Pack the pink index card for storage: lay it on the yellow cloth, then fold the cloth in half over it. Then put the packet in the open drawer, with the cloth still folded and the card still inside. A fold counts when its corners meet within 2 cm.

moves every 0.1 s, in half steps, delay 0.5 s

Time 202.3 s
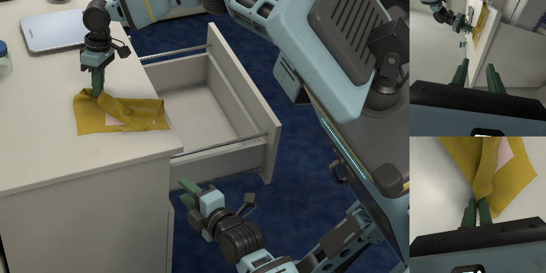C546 R452813586499596472468474409015e525735599 L509796492445521581511598483036e584794386

R495466489510492501500
R488472480518484500506
R483478472524476501500
R484482470528474503505
R485484472526476503500
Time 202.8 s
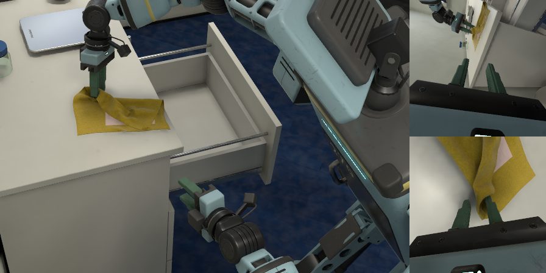C546 R452810586499596473469474409034e526733600 L509796492445521581511598483036e584794386

R487484474522480503500
R492490485514488502500
hold
hold
R502504500500510500496
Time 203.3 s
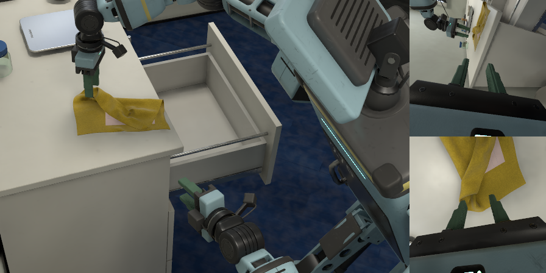C546 R448804579500600493489494401045e521728594 L509796492445521581511598483036e584794386

R506508499500524500488
R514512500500542500500
R518514502500556500492
R522518501498564500500e512508518
R520520498498564500496e514510518
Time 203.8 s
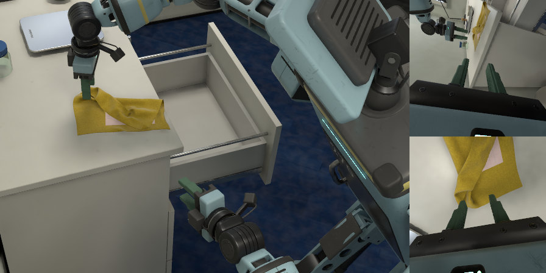C546 R447803577500600500491500400041e520726592 L509796492445521581511598483036e584794386

R516526500500554500500
R510528499500538500500
R508532501500520498500
R504528500
R500520500500502500500
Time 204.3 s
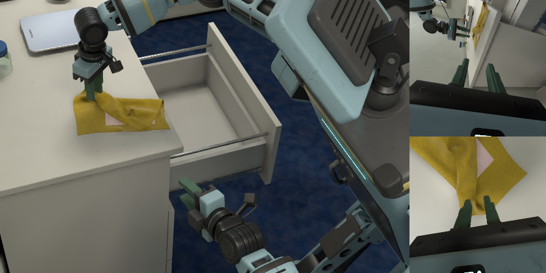C546 R452806577500600500449500414021e522727595 L509796492445521581511598483036e584794386

R500510500
R500504500
hold
hold
hold
